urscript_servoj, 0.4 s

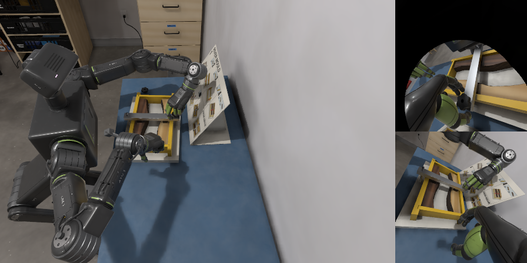R joints 144 73 -118 138 109 -60 15, 320 -180 125, 0 0 -100, 65 76 0, 49, tips 15 15 125, 24 79 125, 7 79 125, -10 40 66, -21 39 59. L joints 98 11 -83 58 130 -109 -95, 461 28 111, 0 0 -100, 89 45 0, 48, tips 15 -16 124, 24 -79 126, 7 -78 126, -10 -40 66, -22 -40 59. Torso joints 281. Base. Camera 334 -766 946, 18 61 -77, 97 -24 4
servoj([2.5193, 1.2709, -2.0584, 2.4049, 1.8977, -1.0446, 0.2694]) # right
rq_move(126) # right
set_thumb([0.015, 0.015, 0.125]) # right
set_index([0.024, 0.079, 0.125]) # right
set_middle([0.007, 0.079, 0.125]) # right
set_ring([-0.010, 0.040, 0.066]) # right
set_little([-0.021, 0.039, 0.059]) # right
servoj([1.7156, 0.1955, -1.4468, 1.0094, 2.2732, -1.8960, -1.6666]) # left
rq_move(129) # left
set_thumb([0.015, -0.016, 0.124]) # left
set_index([0.024, -0.079, 0.126]) # left
set_middle([0.007, -0.078, 0.126]) # left
set_ring([-0.010, -0.040, 0.066]) # left
set_little([-0.022, -0.040, 0.059]) # left
set_torso([0.281])
set_base([0.000, 0.000, 0.0000])

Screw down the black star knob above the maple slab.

servoj([2.5233, 1.2705, -2.0550, 2.4026, 1.9043, -1.0487, 0.2683]) # right
set_index([0.023, 0.079, 0.125]) # right
set_middle([0.007, 0.078, 0.125]) # right
set_little([-0.021, 0.039, 0.060]) # right
servoj([1.7522, 0.4364, -1.4959, 1.3429, 2.2724, -1.4517, -1.0904]) # left
set_little([-0.021, -0.039, 0.060]) # left
set_torso([0.279])
